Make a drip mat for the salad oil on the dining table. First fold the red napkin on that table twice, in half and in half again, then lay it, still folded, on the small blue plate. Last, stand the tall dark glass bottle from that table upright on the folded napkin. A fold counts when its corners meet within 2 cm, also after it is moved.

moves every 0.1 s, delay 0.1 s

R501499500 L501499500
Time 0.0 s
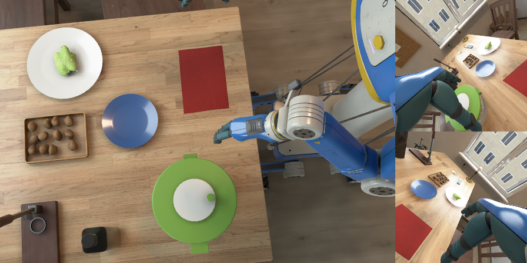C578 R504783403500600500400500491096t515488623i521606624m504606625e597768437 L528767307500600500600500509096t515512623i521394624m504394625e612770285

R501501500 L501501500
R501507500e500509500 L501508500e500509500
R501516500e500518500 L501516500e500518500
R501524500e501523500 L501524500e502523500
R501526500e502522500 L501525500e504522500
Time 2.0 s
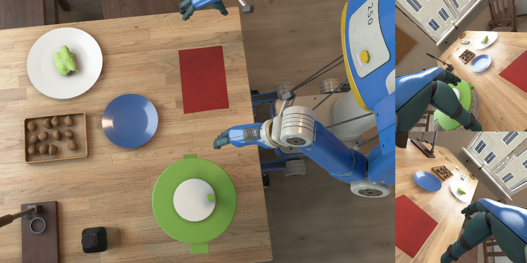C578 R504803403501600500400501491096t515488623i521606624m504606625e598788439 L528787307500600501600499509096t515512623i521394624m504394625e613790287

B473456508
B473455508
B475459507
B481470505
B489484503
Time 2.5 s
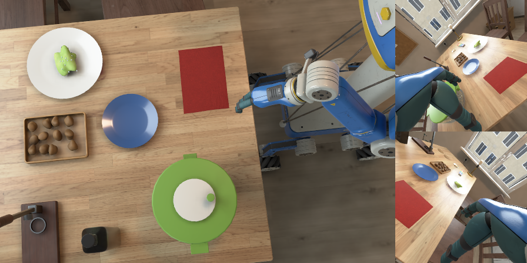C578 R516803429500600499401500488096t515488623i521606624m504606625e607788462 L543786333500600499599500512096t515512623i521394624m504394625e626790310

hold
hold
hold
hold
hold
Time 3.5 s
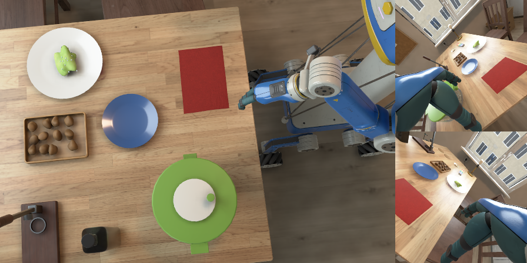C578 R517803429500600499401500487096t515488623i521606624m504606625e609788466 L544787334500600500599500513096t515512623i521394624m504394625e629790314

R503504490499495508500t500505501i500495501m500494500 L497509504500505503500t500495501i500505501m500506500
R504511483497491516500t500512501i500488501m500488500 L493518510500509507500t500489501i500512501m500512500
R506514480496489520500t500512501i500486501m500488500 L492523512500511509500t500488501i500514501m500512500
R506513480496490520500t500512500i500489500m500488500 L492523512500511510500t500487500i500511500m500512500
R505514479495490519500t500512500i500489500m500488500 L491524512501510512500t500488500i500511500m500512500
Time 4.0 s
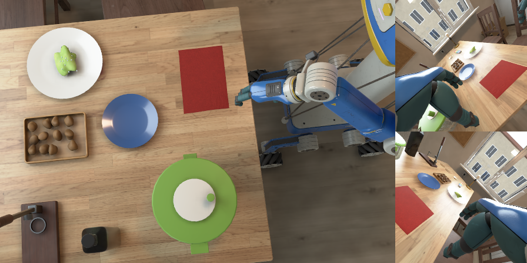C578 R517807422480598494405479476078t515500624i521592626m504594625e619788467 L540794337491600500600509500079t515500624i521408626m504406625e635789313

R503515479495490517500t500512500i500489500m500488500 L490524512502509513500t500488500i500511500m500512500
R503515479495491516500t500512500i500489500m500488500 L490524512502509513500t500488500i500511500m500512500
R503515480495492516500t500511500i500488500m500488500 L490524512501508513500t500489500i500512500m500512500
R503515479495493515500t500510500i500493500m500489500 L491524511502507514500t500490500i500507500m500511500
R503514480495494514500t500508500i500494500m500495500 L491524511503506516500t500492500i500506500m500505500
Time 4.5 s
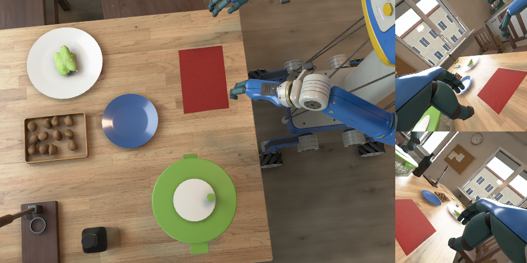C578 R518815412456588482419453466046t515516625i521576626m504577625e631786468 L534806343472596504595528486046t515484625i521423626m504423625e646787310

R503514479494494513500t500503500i500496500m500497500 L491524511504506517500t500497500i500504500m500503500
R503515479494493512500t500499500i500498500 L491524512505506518500t500501500i500502500
R502515480494494511500t500504499i500496499m500497499 L491525512505506519500t500497499i500505499m500503499
R501514480495495510500t500502500i500499500m500499500 L491525511506505520500t500498500i500501500m500501500
R501514480495495509500t500501500 L491524511507505521500
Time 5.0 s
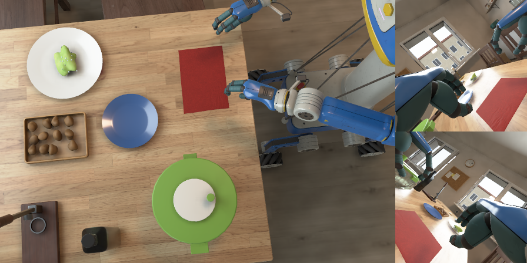C578 R519823400440573467437431464031t515524624i521569625m504570625e632786466 L528820350443581515578559479031t515477624i521432625m504431625e651786310

R502513481495495508500i500501500 L492523511507505521500i500498500
R502508488496497505500i500501500 L495514507504503514500
L498504503
hold
R501498500
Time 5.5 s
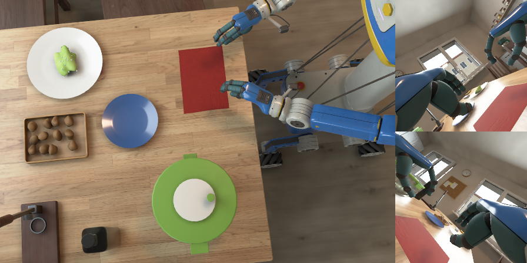C578 R519828393435565459445424466031t515524624i521570625m504570625e628788463 L524828353427564523561577480031t515476625i521430625m504430625e647788314

hold
hold
hold
R501498501 L501498500
R501497501 L501497501
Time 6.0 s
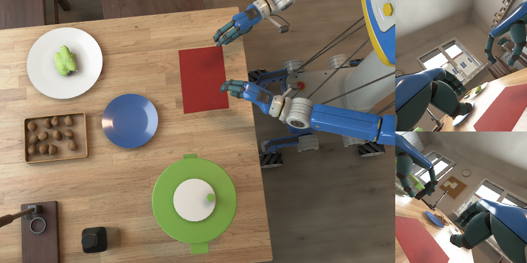C578 R519828393435565459445424466031t515524624i521570625m504570625e628788463 L524828353427564523561577480031t515476625i521430625m504430625e647788314

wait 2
L501499500
hold
R493510496 L492510503
R478530488 L476529508
R471541484 L468540511
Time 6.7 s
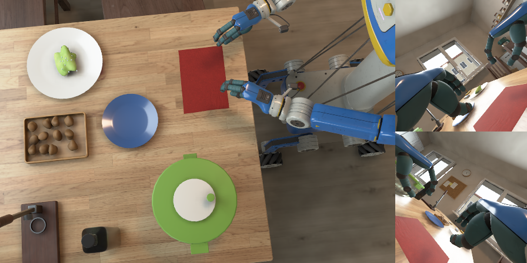C578 R518829393435565460445424466031t515524624i521570626m504570625e627788462 L523829354427564523561577480031t515476625i521430625m504430625e646788314

R474539487500500500500 L472539509
R484531492 L483531505
R495521497 L495521502
R502514500 L502514501
R503509501 L503510501
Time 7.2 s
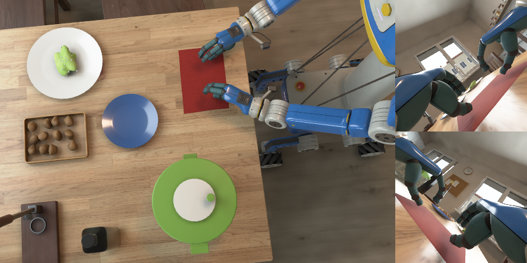C578 R507847387435564459446423466031t515524624i521570626m504570625e611791452 L511847357427564524561577480031t515476625i521430625m504430625e628791321

R501505500 L501505500
L500503500t500503500
hold
Rt500495501 Lt500506501
Rt500494501
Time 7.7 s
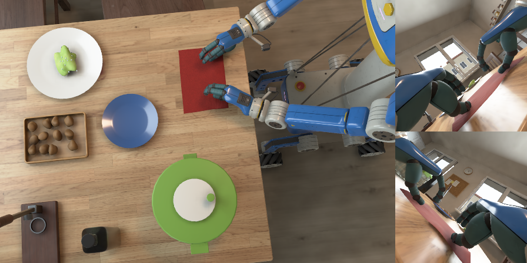C578 R508849387435564459446423466028t515527624i521570626m504570625e609791450 L512849357427564523561577480028t515473624i521430625m504430625e626791322

Rt500493501 Lt499507501
R504501501 L505501500t500508501
R515499502t500492501 L515500501
R525498503t500491502 L525499502t500509501
R531499504 L531498503
R532499504t500492501 L532499503t500509501
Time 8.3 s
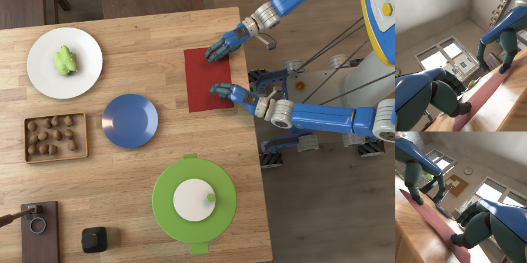C578 R513849388435564459445423466029t515526624i521570626m504570625e614791452 L516849358427564523561577480029t515474624i521430625m504430625e631791322

R532501504t501492501 L531500502t500508501
R526501503 L526501502
R515501502 L516501501
R506498501 L506498500
R502489500t500493500 L502489500t500507501
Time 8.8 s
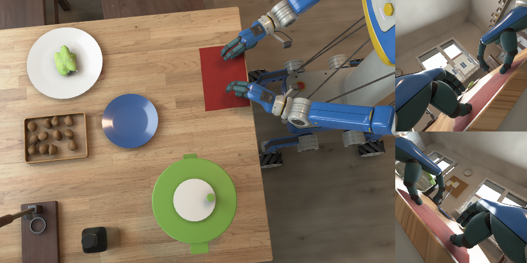C578 R525848390435564459446423466031t515524625i521570626m504570625e626790454 L529848360427564523561577480032t515477624i521430625m504430625e643790323

R505484501 L505484499t500506501
R515488505t500499500 L515488498t500501501
R529499511t500505500 L530499495t500495500
R546507518 L549507493t500494499
R549509519 L552509492
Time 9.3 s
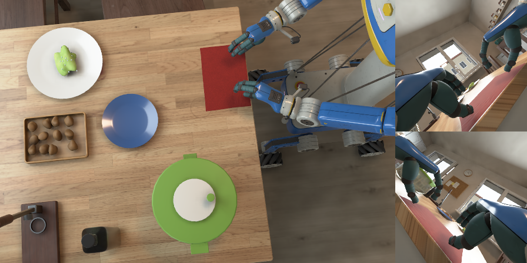C578 R533845393435565460445424466035t515521625i521570626m504570625e633788458 L538845358427564523561576480035t515480625i521430625m504430625e650788321

R532505511 L533505495
R509501503 Lt500499500
Rt500501500 L499500500
hold
hold
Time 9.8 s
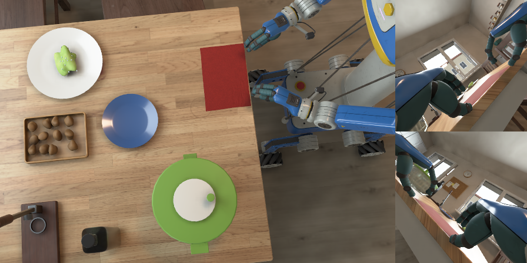C578 R544847397435564460446423466032t516523625i521570626m504570625e641785461 L549847357427564523561577480031t515476624i521430625m504430625e660785320

L501499500
hold
R501499500
hold
hold
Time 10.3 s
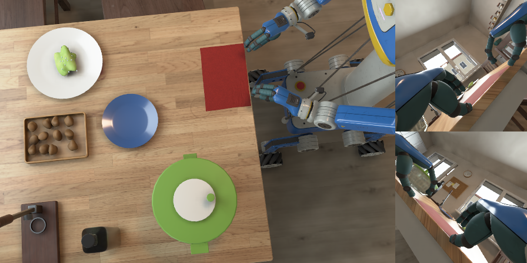C578 R544848397435564460445423466032t516523625i521570626m504570625e641785461 L549848357427564523561577480031t515476624i521430625m504430625e660785320

L501499500
hold
Rt500498500i500503500m500503500 L501500500t500504500i500497500m500496500
R498505500t500494500i500506500m500506500 L497505500t500506500i500494500m500494500
R494512499 L492512499
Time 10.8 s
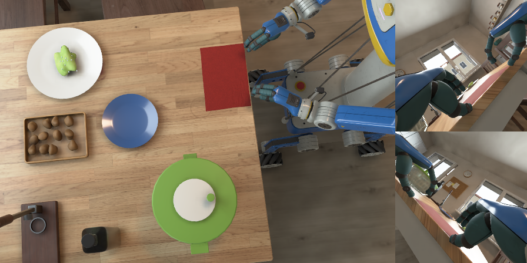C578 R544848397435564460446423466033t516523625i521571626m504570625e642785461 L549848357427564523561577480033t515477624i521429625m504429625e660785320

R492515499 L489516499
R492516500 L490516499
R493515500 L492515500
R494514500 L494513500
R497511500 L497511500
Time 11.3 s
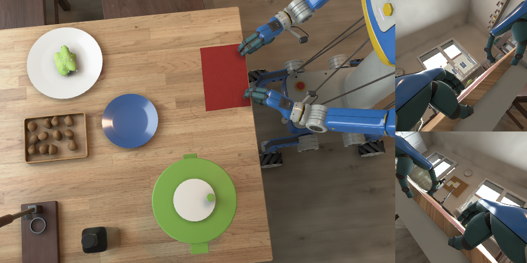C578 R540855397435564459446423466043t515518625i521576626m504576625e635788458 L545855356427564523561577480043t515482624i521424625m504424625e651788322

R499507500t500503500i500497500m500497500 L499507500t500498500i500503500m500502500
L501503500t500495500i500502500m500501500
R502499499t500505500i500496500m500496500 L502500500t500497500m500503500
R502499499t500506499m500498500 L503499501t500497500i500502500m500502500
R502498499t500504500m500497500 L503498501t501490498i500508499m500505499
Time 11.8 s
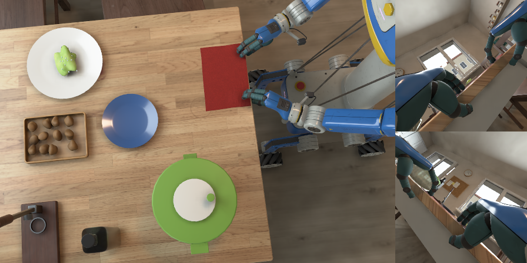C578 R540858396435564459446423466038t516521625i521574626m504574626e632789456 L544858356427564523561577480039t515478624i521425625m504424626e648789322

R502498500t500503500i500494500m500494500 L503497501t500496500i500505500m500506500
R503497500t499504500i500494500 L503497501t500497500i500505500
R503497499i500493500m500494500 L503497501t499499501i500505500m500505500
R503497499t500503499i500496499m500497499 L503497501t500498500i500505500m500506499
R502497499t501511497i500491498m500495498 L502497501t500497500i500506500m500506499
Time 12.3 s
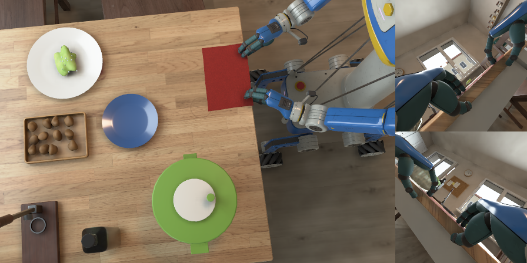C578 R541857396435564460446423466027t515527625i521568626m504569626e633789457 L545857357427564523561577480027t515473624i521431626m504430626e650789322

R502497500t500504500i500493499m500494499 L502497501t500496500i500506500m500506500
R502497500i500495500 L502497501i500506500m500505500
R502497499t499499501i500496500m500496500 L502497501t500497500i500507500m500506500
R502497499t500502500i500495500m500495500 L502497502t500496500i500507499m500506499
R502497499t500504500i500494500 L502497502t500496500i500508499m500506499
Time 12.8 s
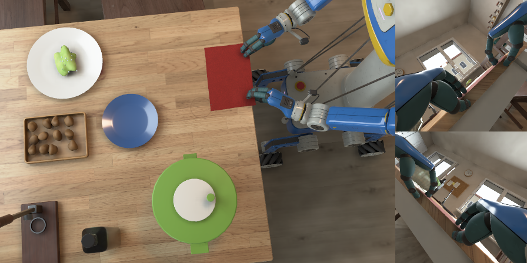C578 R541856396435564460445424466015t515532624i521562626m504563625e635788457 L546856357427564523561577480016t515468624i521437626m504437626e652788322

R502497499i500494500m500495500 L502498501t500496500i500508499m500506499
R502497499t500504500i500493499m500495500 L503498501t500496500m500506500
R502497500t500504500i500493499m500495500 L503498501t500496500i500507499m500505500
Rt500504500i500493499m500495500 L502498500t500495500i500502499m500506500
R501498500t500505500i500496500m500494500 L501498500t500494500m500507499
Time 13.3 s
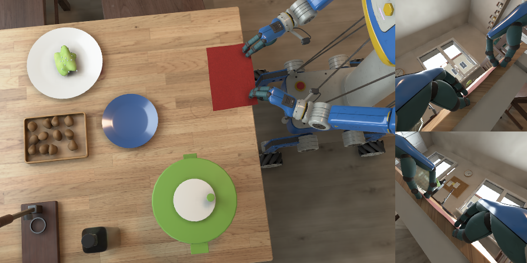C578 R542855395435564460446423466006t515536625i521557626m504557626e636788457 L547855358427564523561577480007t516464625i522443626m504442626e653788323

R500498500t500506500i499498499m500494500 L500498500t500493499m500505499
R499495500500500497500t500508500m500493499 L499495499500500497500t500492499m500503498
R498490500501500494500t500509499m500496498 L498490499501500494500t499493499
R495483500501500489500t500509499i500498499 L495483499501500489500t499494499
R493478499502500485500t501514495i500489497m501493497 L493478499502500485500t500494497i499505498m501504498
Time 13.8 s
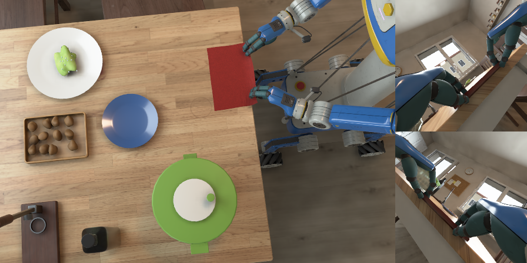C578 R542852395438567460443426465000t515540626i521557626m504553627e638787459 L547853358430567524564574481000t515458625i522442626m504445626e655787321

R492477499502500482500t502526490i499480493m501487495 L491476499502500482500t501484493i499512496m501508497
R490478499502500481500t503534484i498475489m501484492 L491478499502500481500t503474487i498518492m501512494
R488481499502500480500m502484492 L489481499502500480500t503470486i498519492m501512494
R486484499502500480500t502536484i496477490 L487485498502500480500
R484487499502500479500 L483487498502500479500
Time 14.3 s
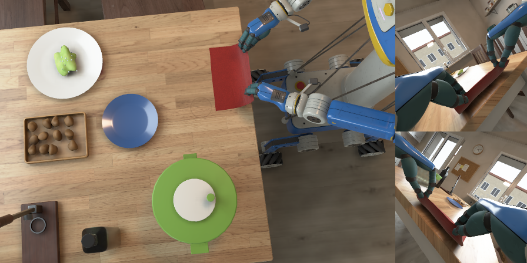C578 R538843395461584463423448463000t516540626i521554626m507553628e637785467 L543843358453584527584552483000t514458625i517444625m504446626e657785312

R482488499502500479500 L482488498502500479500t504471486
R480490499503500477500t503536484 L480489498503500477500
R479491499503500476500i497476489 L479491497503500476500
R484493499502500483500 L484493498502500483500
Rm502491495
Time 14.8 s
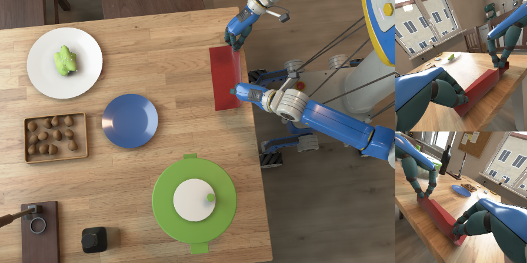C578 R529837394501594467409487461000t517542626i522554627m503546625e617786471 L534837357492594532598513485000t515458625i516444625m505446626e637786301

L501499499
hold
hold
hold
hold
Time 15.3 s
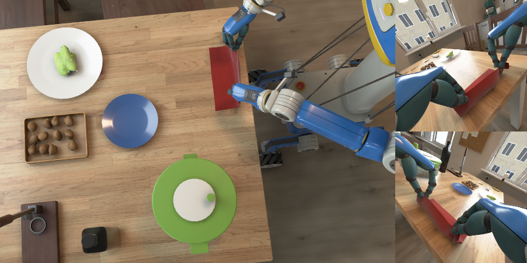C578 R529837394503595468408490461000t519541626i522554627m508548626e613786471 L533837356495594533598510485000t515458625i516444625m505446626e633786300

R499500500 L499500500
hold
hold
R491500500501500491500 L491499499500500491500
R481501499502500483500t499529488i497479491m497491495 L482501498501500483500t503477490i503515494m500510496
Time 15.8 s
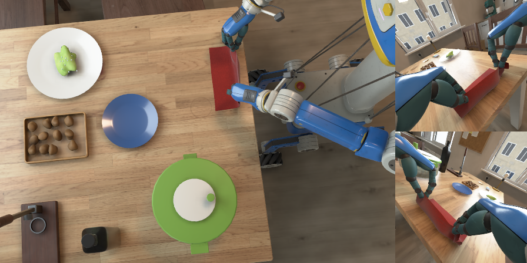C578 R528837394505595468408491461000t519541626i522554627m507548626e613786471 L533838356496594533598509485000t515457625i516444625m505446626e633786300

R475503498502500480500t499525491i497482493m497493496 L475502497502501480500t502481492i504513495m499508496
R476505498502500481500t499521492i498484494 L476504497502501480500t502484494i503511496m499507496
R479505498502500482500t500519494i500485495m502496498 L478504498502500482500t500486495i501509497m500506497
R481505498502500484500t500517494i501486495m501497498 L481505498502500484500t499488496i500508497
R480510499502500485500t498516495 L480510498501500485500t499489496i500507497m500503499
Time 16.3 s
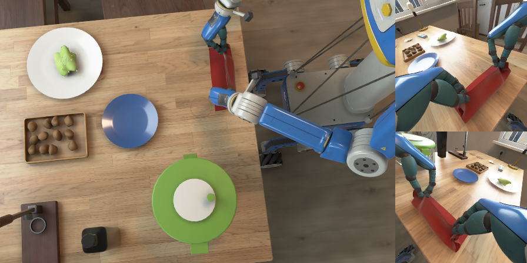C578 R518840393533590471410521461000t518541626i522555627m504546625e591784466 L523840355525590536596479484000t518458625i521443626m504448625e610783300

R479516499502500485500t498515495i498488496 L479516498501500485500t498490496m500502499
R480518498502500487500t498515495i499489496m501498499 L480518498501500487500t498491497i499507498
R485516498501501491500 L484516498501500491500t498492497i499507498
R493509500501501495500t498509497i499494498m500502500 L493509499500500495500t498496498i499504499m500499500
Rt497499498i499503499m500510500 L500502500t498504499i500499499m500493500
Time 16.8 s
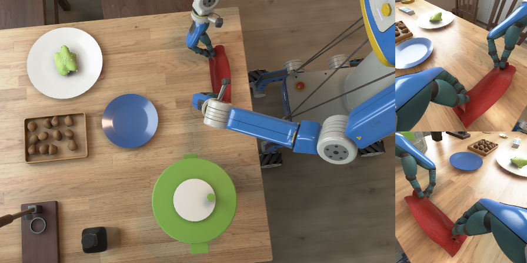C578 R509848391555580474418544463000t518540626i522554627m504546625e573779455 L513848354547579539588456483000t518458625i521443626m504449625e590778307

R502498501t497492498i499507500m500513501 Lt498510500i500495500m500490501
Rt497491498i499507498m500512500 Lt498511500i500495500m500490501
Ri500507499m500510500 Lm500495500
Rm500505500 Lm500498500
Rt500499500i500501500 Lt500501500
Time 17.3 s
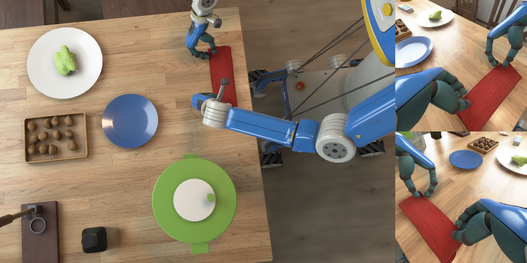C578 R509848392555580474418544463013t515533624i521561625m504560625e572779454 L513848354547579538588456483015t515468624i521438626m504438625e589778308

R500498500500500501500t500497500i500503500m500503500 L500498500500500501500t500502500i500497500m500497500
R494497499499500504500i500502500 L494497499500500504500t500502500
R487496499499500507500m500502500 L487496498499500507500m500498500
R483495498499500511500 L483495498499500511500
R484493498499500514500t500495500i500506500m500505500 L483493499499500514500t500506500i500495500m500495500
